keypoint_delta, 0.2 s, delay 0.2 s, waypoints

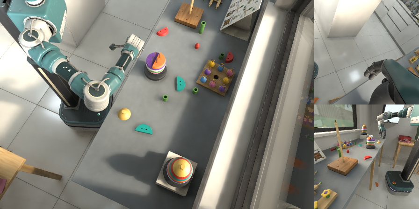R -99 1110 758, 1 100 -5, -16 5 99, 64, tips 15 8 124, 23 87 125, 6 87 125, -10 40 66, -21 39 60. Base. Camera 2061, 3 93 38, 100 -4 0

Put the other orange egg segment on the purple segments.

R499509496472504503521498513t500500500i500500500m500500500r499500500l500499500 B500500500
